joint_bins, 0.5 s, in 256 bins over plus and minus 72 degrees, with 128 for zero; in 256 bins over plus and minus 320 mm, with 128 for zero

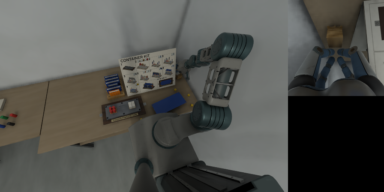R joints 91 -64 40 110 -11 0 -63, 533 -331 69, 52 -5 -85, 67 64 38, 18, tips 0 -19 158, 19 0 158, 0 18 157, -18 0 158. Torso joints 583. Base. Head -17 62. Camera 2 144 786, 45 -14 -88, -29 -96 0

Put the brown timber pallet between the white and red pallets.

129 128 130 129 128 125 127 29 128 128 128 128 128 128 128 128 128 128 128 128 128 128 128 128 128 128
